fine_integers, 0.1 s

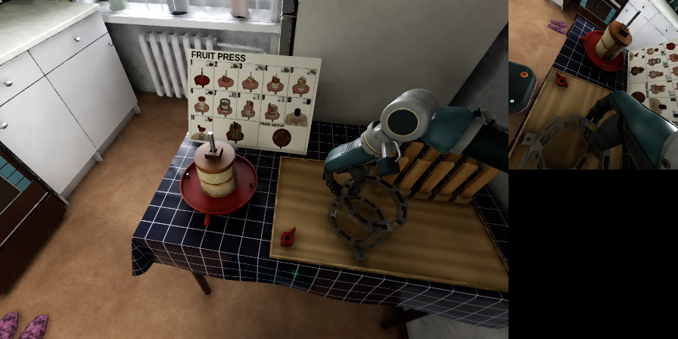R 469 -198 137, -12 -26 -96, 39 87 -29, 14, tips 15 30 124, 23 59 126, 6 59 125, -10 42 57, -22 42 51. Base. Camera 131 -2 596, 65 3 -76, 4 -100 0
46858,-19806,13743,-6407,-29833,4394,1422,1509,2950,12439,2350,5866,12566,585,5879,12482,-1021,4152,5673,-2177,4155,5120,0,0,0

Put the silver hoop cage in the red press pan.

46937,-19064,19133,-5784,-29932,4523,0,1709,4803,11821,2177,4893,12246,571,5152,12185,-1038,4225,5594,-2129,4114,5117,-2,-11,1
